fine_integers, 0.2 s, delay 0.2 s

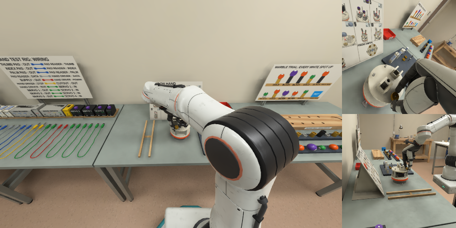R 547 124 114, 0 0 -100, 28 -96 0, 10, tips 18 41 178, 23 83 177, 9 62 105, -14 57 94, -31 55 84. Base. Camera 26 158 620, 78 1 -62, 1 -100 0
54672,12401,11419,-31074,-4452,46,1026,1810,4063,17771,2251,8278,17717,892,6159,10500,-1419,5717,9396,-3054,5506,8444,0,0,0

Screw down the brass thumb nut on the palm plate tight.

55674,13176,11443,-31122,-4427,11,490,2406,4816,17513,2211,8818,17787,878,6153,10494,-1422,5721,9396,-3023,5497,8439,11,-18,-7
